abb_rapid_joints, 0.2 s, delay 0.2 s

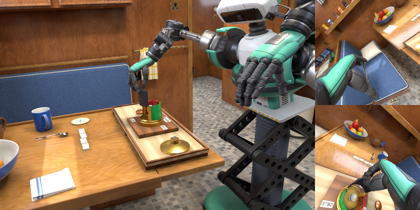R joints 134 56 -111 124 66 -72 85, 537 -154 197, 9 7 -99, 98 -19 7, 0, tips 15 39 124, 24 51 126, 6 54 125, -10 43 56, -22 42 51. L joints 28 67 35 124 77 -109 20, 410 400 300, 0 0 -100, -100 0 0, 96, tips 15 12 123, 21 -106 124, 4 -106 125, -13 -107 122, -28 -104 102. Torso joints 154. Base. Camera 807 832 471, -31 -89 -32, -94 35 -5
T_ROB_R: MoveAbsJ [134.1,55.5,-111.2,123.7,65.6,-72.1,85.5], vmax, fine, tool0;
T_ROB_R: g_MoveTo 0.0;
T_ROB_R: Set_thumb [14.6,39.3,124.4];
T_ROB_R: Set_index [24.1,51.0,125.8];
T_ROB_R: Set_middle [6.5,54.0,124.9];
T_ROB_R: Set_ring [-9.8,42.9,55.6];
T_ROB_R: Set_little [-21.7,41.5,50.7];
T_ROB_L: MoveAbsJ [27.6,67.0,35.0,124.0,77.3,-109.4,20.4], vmax, fine, tool0;
T_ROB_L: g_MoveTo 96.0;
T_ROB_L: Set_thumb [15.1,12.0,123.1];
T_ROB_L: Set_index [21.1,-105.7,124.2];
T_ROB_L: Set_middle [4.0,-106.2,125.3];
T_ROB_L: Set_ring [-12.5,-106.9,121.5];
T_ROB_L: Set_little [-28.1,-104.4,102.2];
Set_torso [154.4];
Set_base [0.0,0.0,0.0];

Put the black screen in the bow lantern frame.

T_ROB_R: MoveAbsJ [133.2,55.4,-111.5,123.8,64.5,-71.7,86.1], vmax, fine, tool0;
T_ROB_R: Set_thumb [17.9,56.4,118.1];
T_ROB_R: Set_index [21.2,41.9,122.4];
T_ROB_R: Set_middle [5.4,47.0,121.6];
T_ROB_R: Set_ring [-9.9,42.7,55.6];
T_ROB_R: Set_little [-21.3,41.5,50.8];
